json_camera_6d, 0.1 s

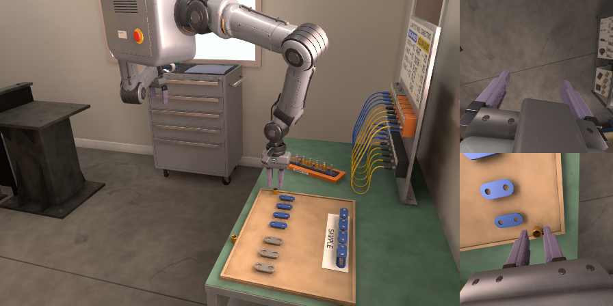R 164 111 1312, 3 91 41, -95 -10 29, 27. L -384 -290 1970, 2 91 41, 73 26 -63, 94. Base. Camera 1539, -2 -91 -41
{"right": {"position": [0.164, 0.111, 1.312], "rotation": [-0.310, 0.399, -0.863, -0.950, -0.105, 0.293], "gripper": 0.027}, "left": {"position": [-0.384, -0.290, 1.970], "rotation": [0.679, -0.316, 0.663, 0.734, 0.261, -0.627], "gripper": 0.094}, "base": [0.000, 0.000, 0.000]}

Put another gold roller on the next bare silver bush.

{"right": {"position": [0.164, 0.114, 1.313], "rotation": [-0.310, 0.399, -0.863, -0.950, -0.105, 0.293], "gripper": 0.032}, "left": {"position": [-0.384, -0.290, 1.970], "rotation": [0.679, -0.315, 0.663, 0.734, 0.261, -0.627], "gripper": 0.094}, "base": [0.000, 0.000, 0.000]}
